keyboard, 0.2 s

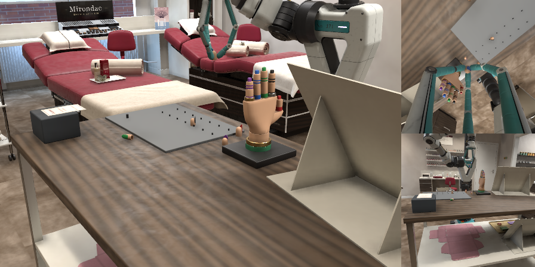R 34 175 1131, 1 100 2, 60 -2 80, 11, tips 0 -14 198, 11 5 198, -9 5 197. Base. Camera 1285, -1 33 94, 100 2 0

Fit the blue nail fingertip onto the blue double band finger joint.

> d25 r12 s23 e7 x11 thumb 0 1 0 index -2 0 0 middle 1 -1 0
